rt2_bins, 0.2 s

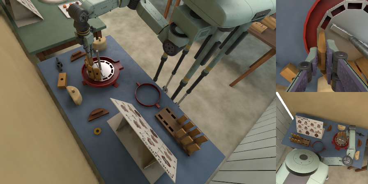R 703 -211 186, 0 1 -100, -52 86 1, 11. Base. Camera 804 453 840, -33 -39 -86, -87 47 12

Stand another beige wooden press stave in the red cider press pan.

0 128 128 124 128 128 128 254 128 128 128
